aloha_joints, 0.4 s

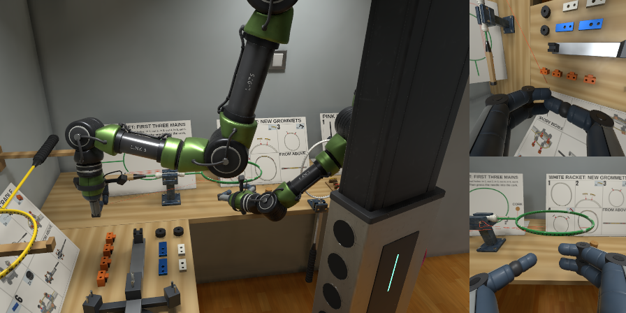R joints -71 9 40 -108 -49 -134, 414 98 911, 92 -30 -24, -28 -95 10, 29, tips 0 -23 130, 12 22 131, -12 22 131. L joints 57 6 94 -11 -103 -79, 357 561 1013, 45 -16 -88, -82 31 -48, 0, tips 0 4 128, 12 -4 131, -12 -4 131. Torso joints 844. Base. Camera -555 660 1561, 79 -45 -42, -49 -87 3
[0.990, 0.112, 1.644, -0.195, -1.790, -1.385, 0.00, 0.000, 0.004, 0.128, 0.012, -0.004, 0.131, -0.012, -0.004, 0.131, -1.246, 0.161, 0.705, -1.886, -0.860, -2.333, 0.23, 0.000, -0.023, 0.130, 0.012, 0.022, 0.131, -0.012, 0.022, 0.131, 0.844, 0.000, 0.000, 0.000]

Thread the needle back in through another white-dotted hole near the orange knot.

[0.991, 0.113, 1.644, -0.195, -1.790, -1.387, 0.00, 0.000, 0.001, 0.127, 0.012, -0.001, 0.129, -0.012, -0.001, 0.129, -1.246, 0.162, 0.705, -1.886, -0.860, -2.333, 0.23, 0.000, -0.024, 0.129, 0.012, 0.022, 0.130, -0.012, 0.022, 0.130, 0.844, 0.000, 0.000, 0.000]
